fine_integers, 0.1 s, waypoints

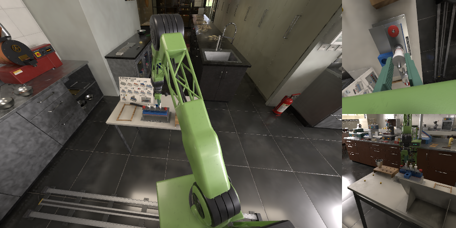R 859 128 213, -2 0 -100, -96 29 2, 28. Base. Camera 19 179 938, 68 -13 -72, -19 -98 0
85933,12807,21252,18620,-25072,-127,2814,0,0,0

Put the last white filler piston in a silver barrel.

86092,12932,20177,18604,-25053,-140,1638,12,30,2
